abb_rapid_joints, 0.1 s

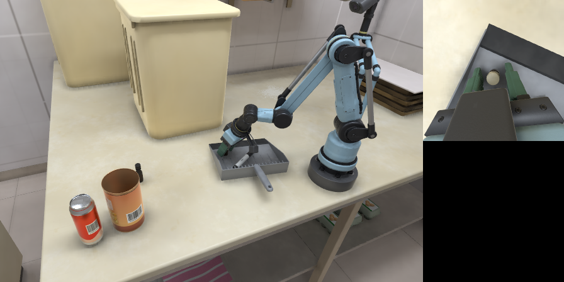R joints -14 22 152 -15 70 38, 384 40 26, 39 -16 -91, -38 -93 0, 42. Camera 148 846 664, 28 -76 -58, -93 -37 4
MoveAbsJ [-13.7,21.9,152.3,-15.1,70.0,38.5], vmax, fine, tool0;
g_MoveTo 42.0;

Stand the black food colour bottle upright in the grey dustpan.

! wait
